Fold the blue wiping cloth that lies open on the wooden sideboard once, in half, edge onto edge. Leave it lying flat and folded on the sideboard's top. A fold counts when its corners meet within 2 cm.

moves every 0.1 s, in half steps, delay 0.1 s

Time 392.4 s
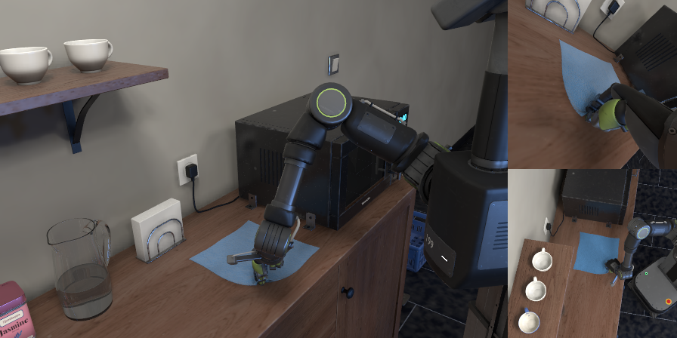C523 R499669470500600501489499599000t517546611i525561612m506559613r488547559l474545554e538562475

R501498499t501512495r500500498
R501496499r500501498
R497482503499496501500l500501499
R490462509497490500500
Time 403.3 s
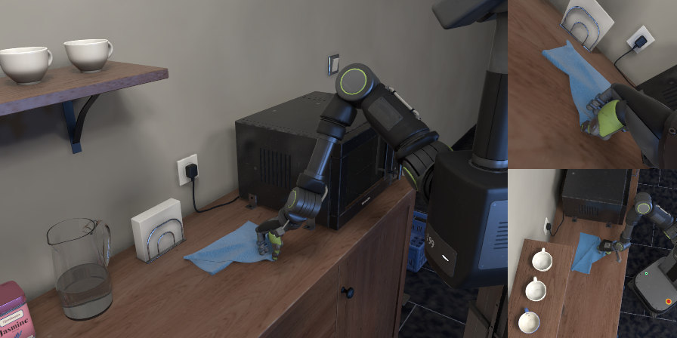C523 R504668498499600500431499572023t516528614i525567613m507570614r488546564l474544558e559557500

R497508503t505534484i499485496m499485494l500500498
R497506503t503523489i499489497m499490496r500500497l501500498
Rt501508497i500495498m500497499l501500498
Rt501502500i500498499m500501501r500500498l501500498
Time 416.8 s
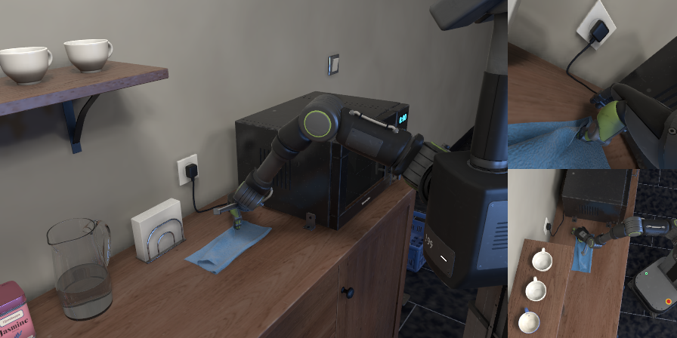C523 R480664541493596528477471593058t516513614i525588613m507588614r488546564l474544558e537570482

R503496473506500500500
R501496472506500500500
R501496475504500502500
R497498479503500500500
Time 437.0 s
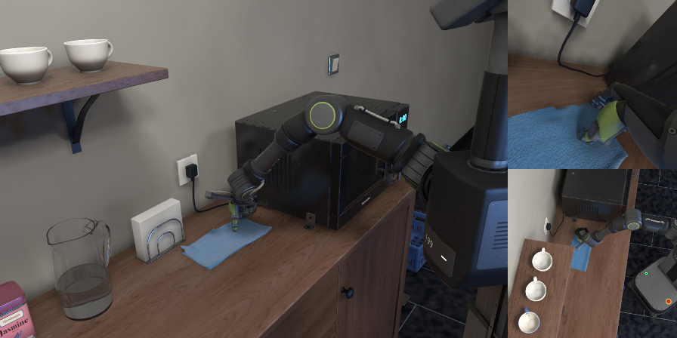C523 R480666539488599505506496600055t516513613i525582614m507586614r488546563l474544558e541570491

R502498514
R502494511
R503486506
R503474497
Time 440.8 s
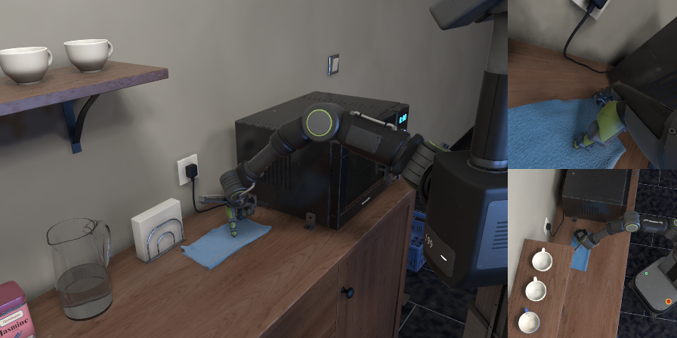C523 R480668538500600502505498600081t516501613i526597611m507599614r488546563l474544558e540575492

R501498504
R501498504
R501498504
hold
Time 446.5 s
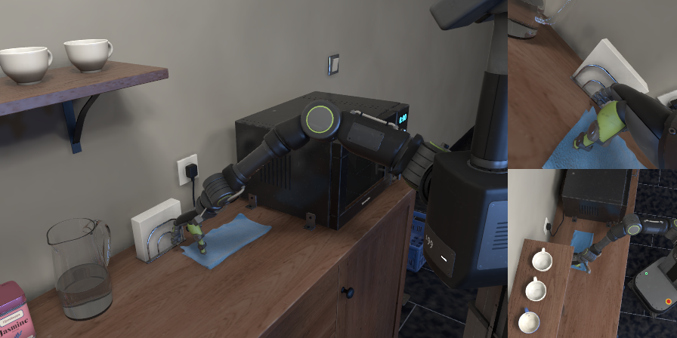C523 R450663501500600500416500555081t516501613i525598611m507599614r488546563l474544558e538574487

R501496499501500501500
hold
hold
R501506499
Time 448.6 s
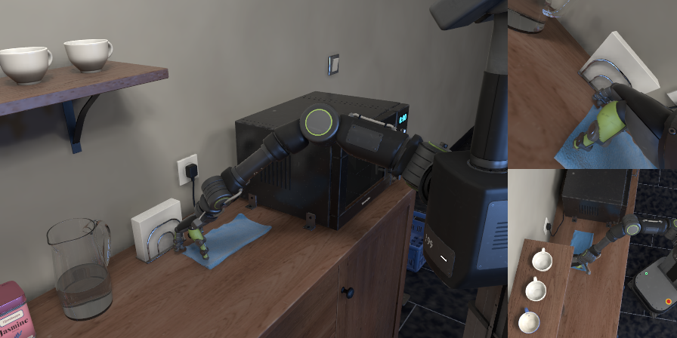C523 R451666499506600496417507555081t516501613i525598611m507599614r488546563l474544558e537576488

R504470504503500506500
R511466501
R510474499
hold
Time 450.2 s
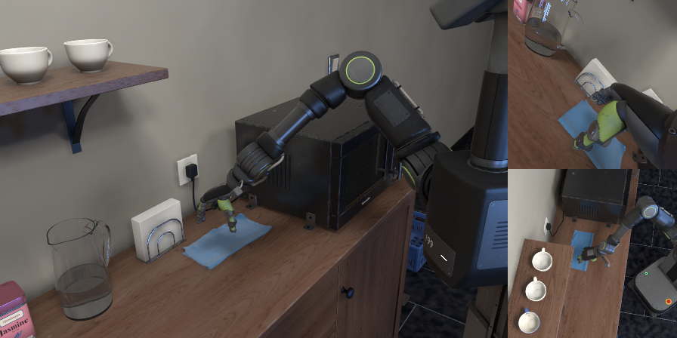C523 R473639489499600500412499547081t516501613i525598611m507599614r488546563l474544558e559547490

R515494489
hold
hold
R503500497
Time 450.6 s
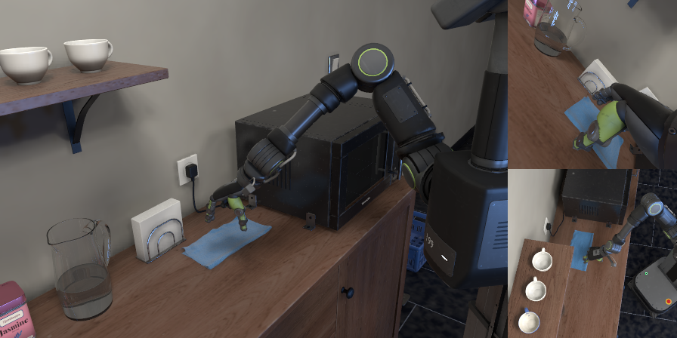C523 R478636486500600500411500546081t516501613i525598611m507599614r488546563l474544558e563545490

hold
hold
hold
hold
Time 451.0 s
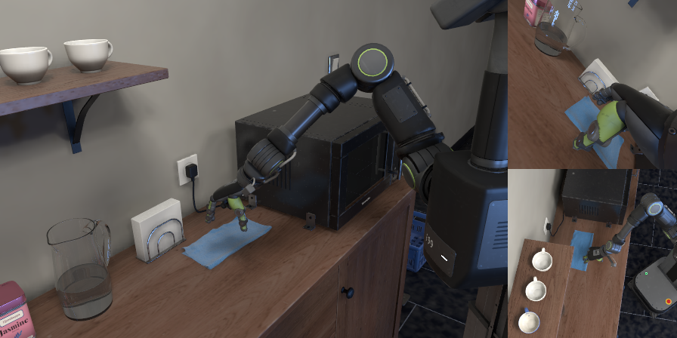C523 R478637486500600500411500546081t516501613i525598611m507599614r488546563l474544558e563545490

hold
hold
hold
hold
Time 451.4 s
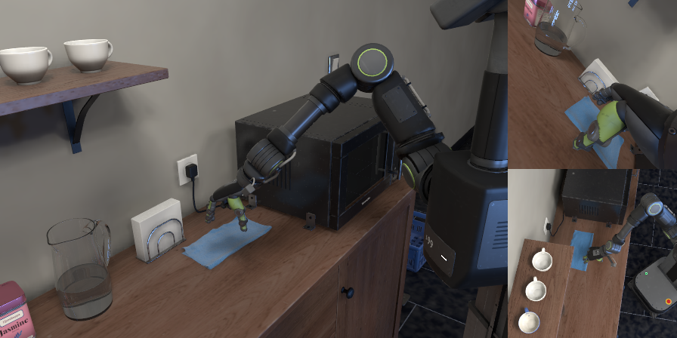C523 R478637486500600500411500546081t516501613i525598611m507599614r488546563l474544558e563545490

hold
hold
hold
hold
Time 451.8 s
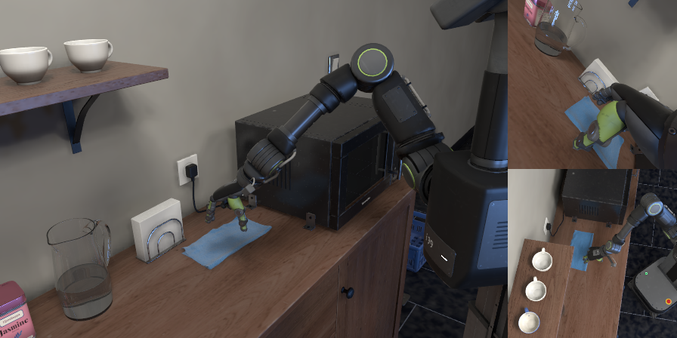C523 R478637486500600500411500546081t516501613i525598611m507599614r488546563l474544558e563545490

done
